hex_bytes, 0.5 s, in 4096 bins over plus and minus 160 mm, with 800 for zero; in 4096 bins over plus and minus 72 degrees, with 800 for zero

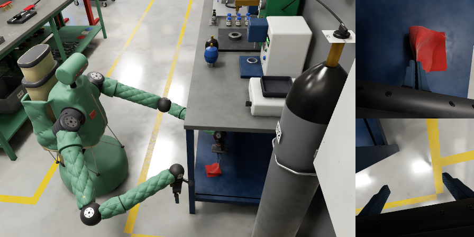R -70 1443 995, 0 100 0, -13 0 -99, 110. L 218 1551 1331, -8 91 -41, -98 1 21, 2. Camera 1813, -3 65 76, 100 5 0

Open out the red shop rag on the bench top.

46178E58A7FF8057F20009EB9F52E78166F07BBFEE
